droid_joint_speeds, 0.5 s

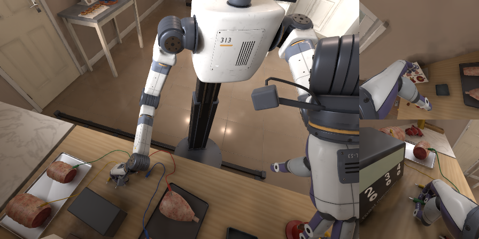R joints -5 20 5 84 -21 -81 125, 395 -518 -3, 30 -16 -94, -47 -88 -1, 1, tips 18 34 106, 19 56 108, 6 43 68, -10 40 60, -21 40 54. L joints 79 -8 -38 75 21 -113 43, 623 -50 540, 0 0 -100, -100 0 0, 96, tips 15 12 123, 21 -106 124, 4 -106 125, -13 -107 122, -28 -104 102. Torso joints 920. Base. Camera 669 -250 848, -61 6 -79, 8 100 1

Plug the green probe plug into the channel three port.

[0.01, 0.04, 0.03, 0.19, 0.05, -0.23, -0.07, 1.00, 0.000, 0.000, 0.000, 0.000, 0.000, 0.000, 0.000, 0.001, -0.002, 0.000, 0.000, 0.000, -0.001, 0.002, -0.003, 0.00, 0.00, 0.00, 0.00, 0.00, 0.00, 0.00, 0.00, 0.000, 0.000, 0.000, 0.000, 0.000, 0.000, 0.000, 0.000, 0.000, 0.000, 0.000, 0.000, 0.000, 0.000, 0.000, 0.000, 0.000, 0.000, 0.000]
